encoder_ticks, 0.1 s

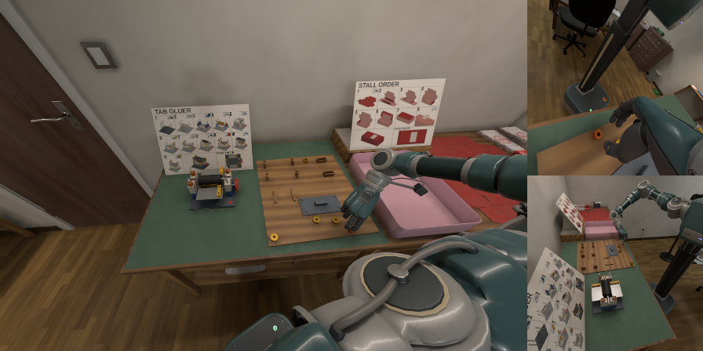R joints 53 106 -87 100 129 -76 -129, 219 -460 70, 0 0 -100, -30 95 0, 33, tips 14 23 124, 24 71 125, 6 71 125, -10 40 66, -21 39 60. Torso joints 700. Base. Head -30 47. Camera 120 -46 621, 59 -34 -73, -50 -86 0
2651,3252,1057,3185,3514,1182,578,33,14,23,124,24,71,125,6,71,125,-10,40,66,-21,39,60,700,0,0,2048,1704,2583

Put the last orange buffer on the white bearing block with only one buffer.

2649,3251,1053,3182,3515,1186,573,32,15,23,125,24,71,125,6,71,125,-10,40,66,-21,39,59,700,0,0,2048,1705,2583
